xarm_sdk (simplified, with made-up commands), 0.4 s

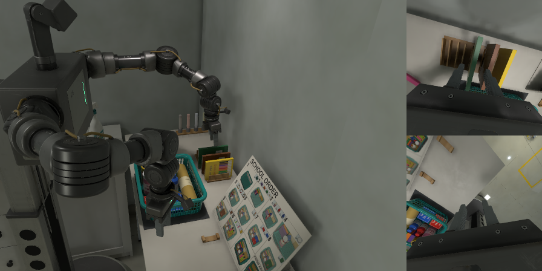R 428 -383 1103, 0 0 -100, -42 -91 0, 36. L 658 247 1010, 13 3 -99, 21 -98 0, 46. Base. Camera 452 -1072 1820, 10 86 -51, 100 -9 4
right.set_servo_cartesian([427.6, -382.6, 1102.8, -179.8, 0.2, -24.6])
right.set_gripper_position(279)
left.set_servo_cartesian([658.4, 246.7, 1009.9, -179.9, -7.9, 11.9])
left.set_gripper_position(353)
base.move(0.0, 0.0, 0.0)

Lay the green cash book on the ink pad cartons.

right.set_servo_cartesian([427.7, -382.9, 1102.9, -179.8, 0.2, -24.6])
left.set_servo_cartesian([657.5, 246.6, 1001.9, -179.8, -7.9, 11.3])
left.set_gripper_position(237)
